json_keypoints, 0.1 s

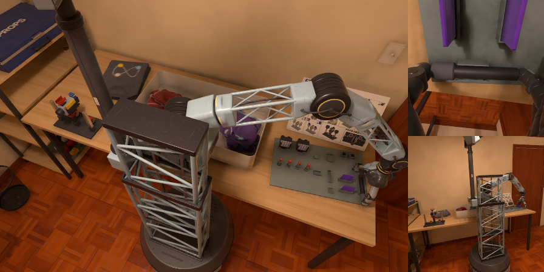R 299 -812 36, 1 1 -100, 99 12 1, 120, tips 0 -74 176, 30 102 173, 0 69 178, -30 102 173. Base. Camera -507 -310 1181, 57 22 -79, 36 -93 0
{"arm": {"points": [298.4, -812.4, 155.6, 229.7, -820.5, 35.1, 368.8, -803.0, 36.2], "thumb": [0.0, -74.2, 176.4], "index": [30.3, 102.2, 173.2], "middle": [0.0, 69.3, 178.5], "ring": [-30.3, 102.4, 173.0]}, "base": [0.0, 0.0, 0.000]}

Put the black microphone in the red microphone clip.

{"arm": {"points": [299.0, -811.9, 161.3, 238.1, -819.0, 40.8, 361.9, -803.5, 41.8], "thumb": [0.0, -58.5, 178.3], "index": [30.3, 97.7, 174.6], "middle": [0.0, 46.4, 179.4], "ring": [-30.3, 97.9, 175.3]}, "base": [0.0, 0.1, 0.000]}
